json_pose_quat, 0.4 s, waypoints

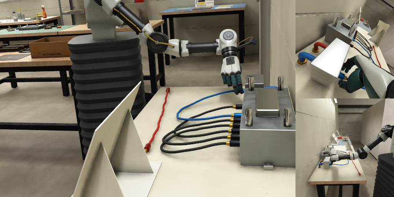R 544 -471 58, 16 -5 -99, -28 -96 1, 29, tips 15 25 124, 24 68 125, 6 69 125, -10 41 63, -22 40 57. Base. Camera 194 -1998 521, -2 96 -29, 100 -1 -9
{"arm": {"position": [0.544, -0.471, 0.058], "rotation": [0.015, 0.986, -0.140, 0.084], "gripper": 0.029, "thumb": [0.015, 0.025, 0.124], "index": [0.024, 0.068, 0.125], "middle": [0.006, 0.069, 0.125], "ring": [-0.010, 0.041, 0.063], "little": [-0.022, 0.040, 0.057]}, "base": [0.000, 0.000, 0.000]}

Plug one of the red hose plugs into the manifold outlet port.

{"arm": {"position": [0.532, -0.467, 0.085], "gripper": 0.028, "thumb": [0.015, 0.026, 0.124], "index": [0.024, 0.069, 0.125], "middle": [0.006, 0.068, 0.125], "ring": [-0.010, 0.041, 0.065], "little": [-0.022, 0.040, 0.059]}}
